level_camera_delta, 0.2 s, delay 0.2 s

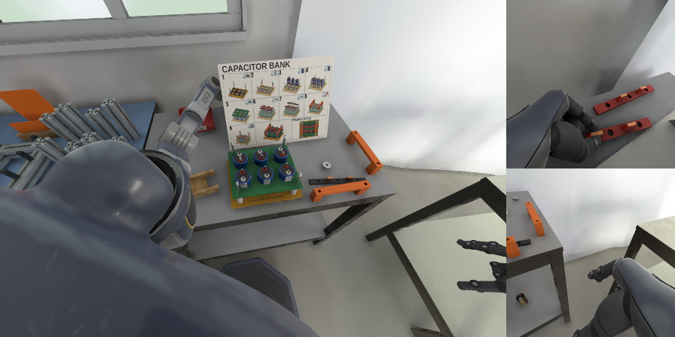R 498 449 49, -40 87 30, 63 2 78, 94, tips 15 -9 124, 24 98 127, 6 102 125, -10 40 66, -21 39 59. L 4 495 720, 73 66 -18, -9 -17 -98, 0, tips 15 -37 124, 19 -53 126, 6 -44 69, -10 -40 61, -21 -40 55. Base. Head 35 54. Camera 521, 0 81 58, 100 0 0

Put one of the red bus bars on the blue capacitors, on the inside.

R500500500500500500501t500500500i500504498m500500500r500500500l500500500 L495497499500500500500t504482493i501519492m500500496r500499496l500499497 B500500500 E500500
